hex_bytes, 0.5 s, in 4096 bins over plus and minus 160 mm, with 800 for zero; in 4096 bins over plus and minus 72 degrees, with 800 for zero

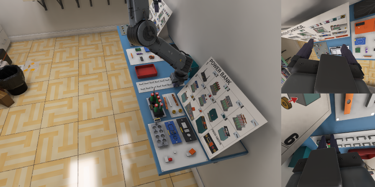R 225 778 809, 1 95 32, -97 8 -22, 17. L 131 508 1386, 14 93 33, -23 35 -91, 94. Base. Camera 1622, 0 73 68, 100 0 0

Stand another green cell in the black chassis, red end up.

75F8135648888746DBFFF800800800800800800000800800800
